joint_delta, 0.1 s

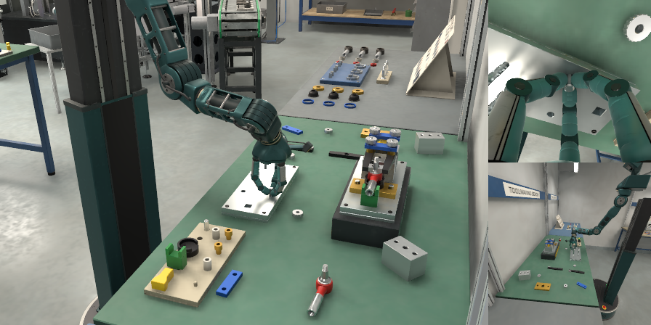R joints -3 20 69 40 -98 80, 467 90 41, -1 1 -100, 27 -96 -1, 6, tips 0 -12 152, 10 6 152, -10 6 152. Torso joints 837. Base. Camera 1246 -846 699, -62 66 -43, 74 68 -2

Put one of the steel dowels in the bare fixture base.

R499501493499505496494t500515492i481489488m519488487
